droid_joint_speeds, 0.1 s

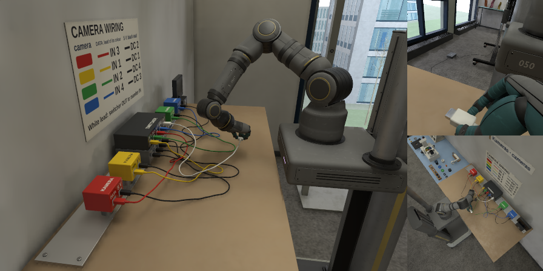R joints 43 56 50 115 124 -92 58, 307 -105 62, -2 -58 -82, -100 3 0, 8, tips 15 24 104, 13 52 105, 5 38 52. Torso joints 593. Base. Camera 313 860 495, 13 -90 -41, -99 -14 1

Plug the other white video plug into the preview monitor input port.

[0.02, 0.00, -0.01, 0.00, -0.01, 0.01, -0.03, 1.00, 0.000, 0.000, 0.000, 0.000, 0.000, 0.000, 0.000, 0.000, 0.000, 0.000, 0.004, -0.038, 0.00]
